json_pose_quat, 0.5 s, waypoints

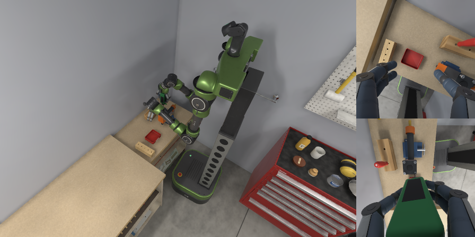R 454 10 1114, -2 1 -100, -100 3 2, 36, tips 0 -26 144, 12 26 145, -12 27 146. L 481 144 1024, 17 4 -98, 23 -97 0, 76, tips 0 47 146, 12 -46 147, -12 -46 147. Base. Camera -116 1002 2218, 25 -60 -76, -88 -47 8
{"right": {"position": [0.454, 0.010, 1.114], "rotation": [0.007, 0.696, -0.718, -0.010], "gripper": 0.036, "thumb": [0.000, -0.026, 0.144], "index": [0.012, 0.026, 0.145], "middle": [-0.012, 0.027, 0.146]}, "left": {"position": [0.481, 0.144, 1.024], "rotation": [0.011, -0.989, -0.115, -0.087], "gripper": 0.076, "thumb": [0.000, 0.047, 0.146], "index": [0.012, -0.046, 0.147], "middle": [-0.012, -0.046, 0.147]}, "base": [0.000, 0.000, 0.000]}

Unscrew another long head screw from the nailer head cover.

{"right": {"position": [0.453, 0.009, 1.106], "rotation": [0.011, 0.697, -0.717, -0.011], "gripper": 0.021, "thumb": [0.000, -0.001, 0.135], "index": [0.012, 0.005, 0.139], "middle": [-0.012, 0.005, 0.139]}, "left": {"position": [0.482, 0.144, 1.024]}}
